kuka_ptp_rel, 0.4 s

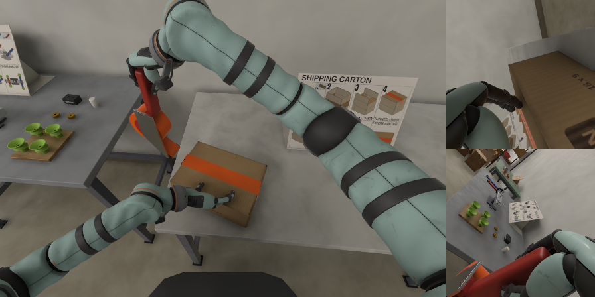R joints 85 11 -40 80 79 -80 30, 512 175 375, 22 20 -95, 39 88 28, 16, tips 14 23 104, 18 52 105, 4 53 105. L joints 19 39 -42 124 61 -43 -66, 385 23 114, 74 -36 -56, 39 92 -7, 80, tips 11 6 103, 17 -83 106, 3 -90 105. Torso joints 277. Base. Head 0 45. Camera 119 1 621, 64 0 -77, 0 -100 0

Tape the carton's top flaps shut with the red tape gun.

R: GRIP(1.0)
R: SET_thumb({thumb_x -1.4, thumb_y -0.3, thumb_z 0.2})
L: GRIP(65.2)
